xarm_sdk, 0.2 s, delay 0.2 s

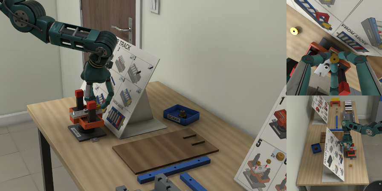R 299 -398 96, 0 0 -100, -34 -94 0, 24, tips 0 -19 153, 18 10 153, -18 11 152. Base. Camera -615 -1254 646, 75 54 -38, 59 -81 1
arm.set_servo_cartesian([299.3, -398.1, 95.6, 180.0, 0.1, -20.1])
arm.set_gripper_position(139)
arm.move_thumb(0.0, -19.3, 153.0)
arm.move_index(18.0, 10.4, 152.9)
arm.move_middle(-18.3, 10.6, 152.3)
base.move(0.0, 0.0, 0.0)

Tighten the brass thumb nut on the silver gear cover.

arm.set_servo_cartesian([298.6, -398.8, 95.7, 180.0, 0.1, -31.6])
arm.set_gripper_position(35)
arm.move_thumb(0.0, -10.3, 149.7)
arm.move_index(8.4, 4.3, 149.0)
arm.move_middle(-10.3, 6.2, 149.3)
